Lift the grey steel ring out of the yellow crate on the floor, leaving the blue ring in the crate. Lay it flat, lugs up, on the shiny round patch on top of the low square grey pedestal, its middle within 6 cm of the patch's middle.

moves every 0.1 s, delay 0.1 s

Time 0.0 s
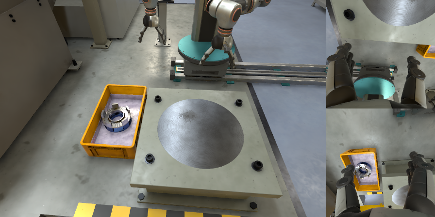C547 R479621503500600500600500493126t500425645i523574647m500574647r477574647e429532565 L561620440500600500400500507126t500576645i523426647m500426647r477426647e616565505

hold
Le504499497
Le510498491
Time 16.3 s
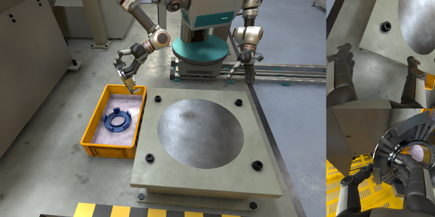C547 R448615424416541466538591516039t500477643i523541648m500533648r477541648e442540485 L603648444479581445409463480126t500576645i523426647m500426647r477426647e643659533

L501499500499500501500 B511523569
R502495501 B512523572
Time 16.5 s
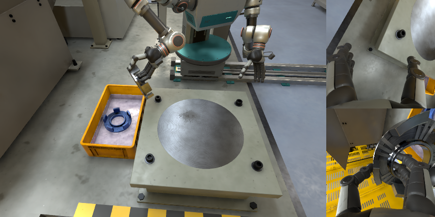C547 R467615412419541458536591520039t500477643i523541648m500533648r477541648e456540473 L620648448484581443412463471126t500576645i523426647m500426647r477426647e651659539

B513522572
B513520568
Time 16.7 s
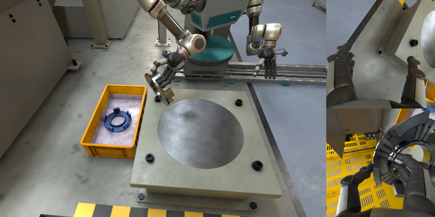C547 R492615401424541449534591524039t500477643i523541648m500533648r477541648e474540460 L639648453490581441416462462126t500576645i523426647m500426647r477426647e660659548

B513517561
B512513552
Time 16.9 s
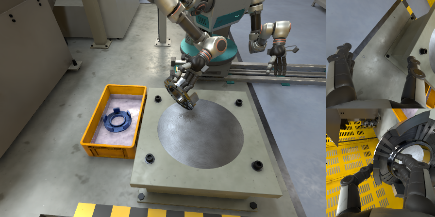C547 R516615393430541441531591527039t500477643i523541648m500534648r477541648e492540449 L657648460496580441420462453126t500576645i523426647m500426647r477426647e667659557

B510510540
B507507527
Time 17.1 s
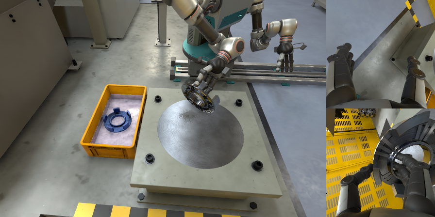C547 R535615387435541436529591529039t500477643i523541648m500534648r477541648e506540442 L670648466501580441424462447126t500576645i523426647m500426647r477426647e673659563

B503503512
hold
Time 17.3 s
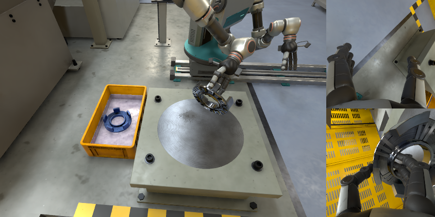C547 R546615385438541433528591531039t500477643i523541648m500534648r477541648e514540438 L677648470504580441427462443126t500576645i523426647m500426647r477426647e675659567

hold
hold
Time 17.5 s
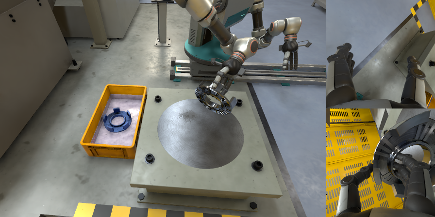C547 R547615385439541433528591531039t500477643i523541648m500534648r477541648e515540438 L678648470504580441427462443126t500576645i523426647m500426647r477426647e675659567

hold
R501494501501500499500
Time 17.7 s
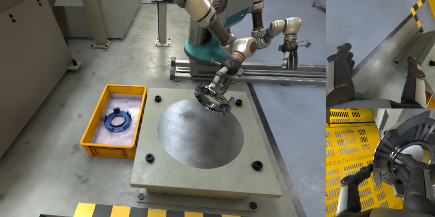C547 R546615385439541433528591531039t500477643i523541648m500534648r477541648e515540438 L677648470504580441427462443126t500576645i523426647m500426647r477426647e675659567

hold
hold
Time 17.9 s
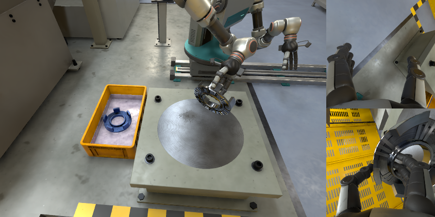C547 R546615385439542433528591531039t500477643i523541648m500534648r477541648e515540438 L677648470504580441427462443126t500576645i523426647m500426647r477426647e675659567

R501495502501500499500
hold
R501495501
R497503496504500496500
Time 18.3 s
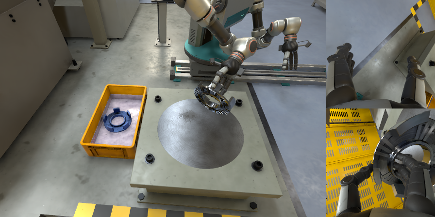C547 R546615385439542433528591531039t500477643i523541648m500534648r477541648e514540438 L677648470504580441427462443126t500576645i523426647m500426647r477426647e675659567

R491513491508500492500
R486521486512500489500
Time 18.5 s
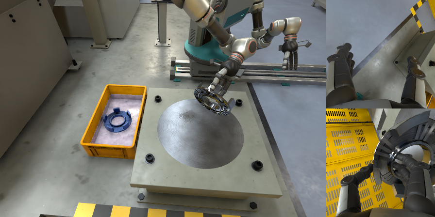C547 R545618383440546435531589535039t500477643i523541648m500534648r477541648e513541438 L678648470504580441427462443126t500576645i523426647m500426647r477426647e675659567

R484523483514500487500
R484524483514500486500
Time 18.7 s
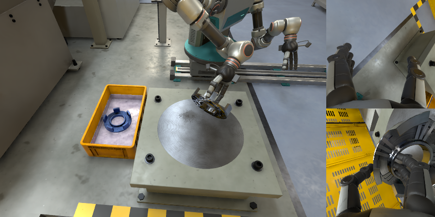C547 R541624380444557440538582542039t500477643i523541648m500534648r477542648e508544440 L677648470504580441427462443126t500576645i523426647m500426647r477426647e675659567

R484524483515499486500
R485521483515499486500e486509508
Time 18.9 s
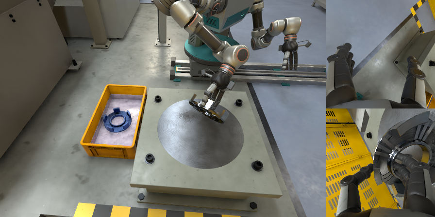C547 R538631376450567446545574550039t500477643i523541648m500534648r477541648e502548442 L677648470504580441427462443126t500576645i523426647m500426647r477426647e675659567

R486521485515500485500e490507506
R487524486515500485500t500524490i500481496m500480494r500480496e493509503
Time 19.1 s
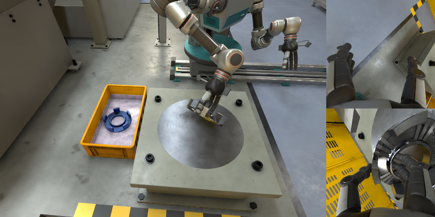C547 R534636372457577454551563558039t500475644i523538647m500531648r477539647e499551444 L677648470504580441427462443126t500576645i523426647m500426647r477426647e675659567

R488523487515500485500e494512501
R489521489514500486500t500527489i500484497m500483495r500483497e495516499
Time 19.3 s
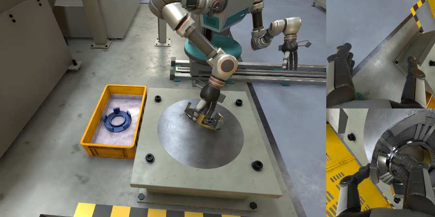C547 R531642368465586463558551564039t500473644i523537647m500530648r477538647e497553444 L677648470504580441427462443126t500576645i523426647m500426647r477426647e675659567

R491520490514499487500e496523497
R493520491514499487500
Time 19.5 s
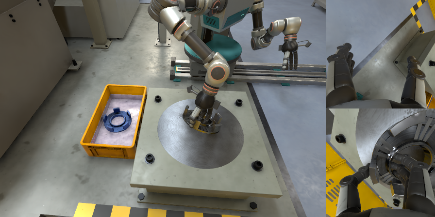C547 R529647366474593473562537569039t500473644i523537647m500530647r477537647e496557444 L677648470504580441427462443126t500576645i523426647m500426647r477426647e675659567

R493520491513500487500
R492517493511501488500e492578504
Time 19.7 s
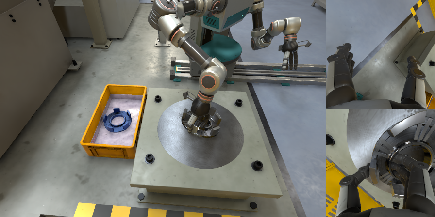C547 R528652364484597484565523573039t500473644i523537647m500530647r477537647e495564443 L678648470504580441427462443126t500576645i523426647m500426647r477426647e675659567

R493517495511501490500e502584504
R498515496510500491500e513556498
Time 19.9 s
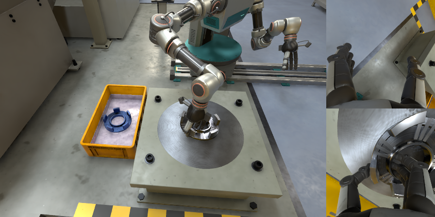C547 R526657363493600493567510574039t500473644i523537647m500530647r477537647e493580444 L677648470504580441427462443126t500576645i523426647m500426647r477426647e675659567

R501510497507499493500e514529495
R500505499504500496500
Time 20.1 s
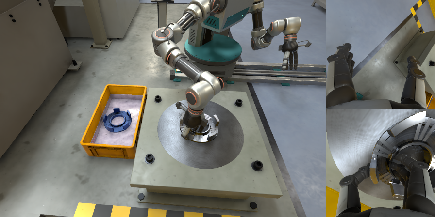C547 R525661362500600501567500574039t500473644i523537647m500530647r477537647e496594443 L677648470504580441427462443126t500576645i523426647m500426647r477426647e675659567

R501498499
hold
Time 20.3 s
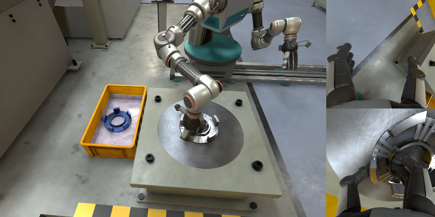C547 R525662362502600503567496574039t500473644i523537647m500530647r477537647e498598442 L677648470504580441427462443126t500576645i523426647m500426647r477426647e675659567

R501496500
hold
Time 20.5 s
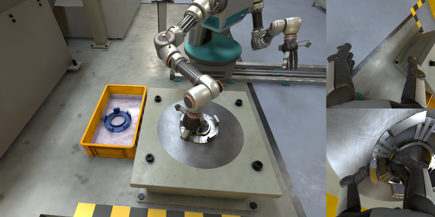C547 R525662362502600503567497574039t500473644i523537647m500530647r477538647e499598442 L677648470504580441427462443126t500576645i523426647m500426647r477426647e675659567

hold
R501499500499500500500t500515495i500492499m500492498r500492499
Rt500501500i500500501m500499500r500499500
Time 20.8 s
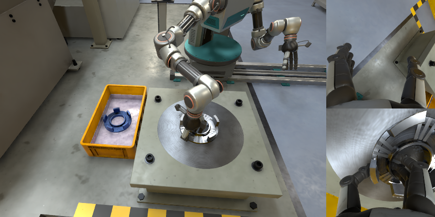C547 R525662362502600503567497574039t500473644i523537647m500530647r477537647e499598442 L677648470504580441427462443126t500576645i523426647m500426647r477426647e675659567

R501498500t500499500i500501500m500501500r500501500
R501496500t500499500i500502500m500502500r500502500
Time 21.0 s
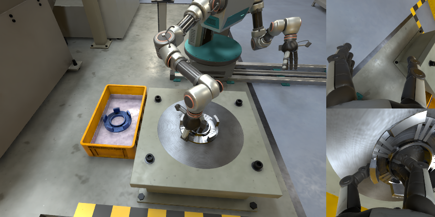C547 R526662362501600502567497574041t500472644i523537647m500530647r477538647e498598443 L677648470504580441427462443126t500576645i523426647m500426647r477426647e675659567

R500492500t500499500i500502500m500502500r500502500
R500486500t500498500i500503500m500503500r500502500
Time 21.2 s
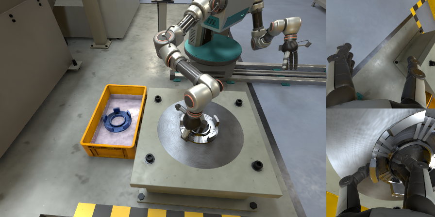C547 R526661362501600502567497574043t500470645i523538647m500531648r477540647e498598443 L677648470504580441427462443126t500576645i523426647m500426647r477426647e675659567

R500477501498500501500t500487500i500508500m500510500r500508500
R499470502495500501500t500481500i500513499m500514499r500513499
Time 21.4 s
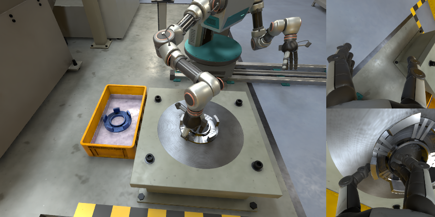C547 R526658362501600502567498574045t500470645i523540647m500532648r477541647e498596442 L678648470504580441427462443126t500576645i523426647m500426647r477426647e675659567

R498472502494500501500t500484500i500510499r500510499e488420503 Le499500500
R503480502495500501500i500505500r500504500e501411499
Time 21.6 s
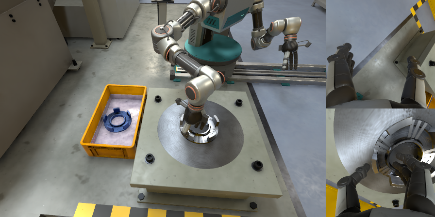C547 R525652362500600498567501574059t500462645i523545647m500539648r477547647e494588444 L677648470504580441427462443126t500576645i523426647m500426647r477426647e675659567

R503483502495500501500i500499500r500498500e506435502
R501486503495500500500i500497500r500496500e502461506
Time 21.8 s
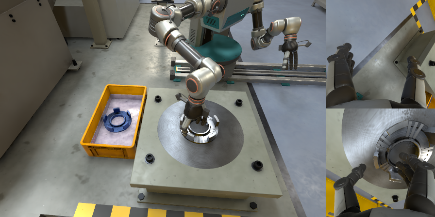C547 R526647363499600494567505574074t500454645i523550646m500545647r477551647e494569443 L677648470504580441427462443126t500576645i523426647m500426647r477426647e675659567

R499485503494500500500i500496500r500495500
R500484503493500501500r500497500
